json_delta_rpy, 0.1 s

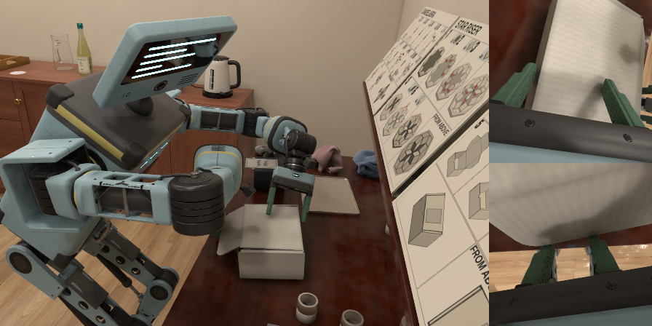R 364 -9 41, -1 0 -100, 16 -99 0, 44. L 545 25 94, -5 -67 -74, -96 -17 21, 85. Base. Camera 609 -874 669, -18 88 -43, 98 22 4

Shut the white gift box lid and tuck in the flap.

{"right": {"position": {"x": 1.5, "y": -0.5, "z": -0.1}}, "left": {"position": {"x": 1.2, "y": -0.4, "z": 0.5}, "grip": 0.78}}
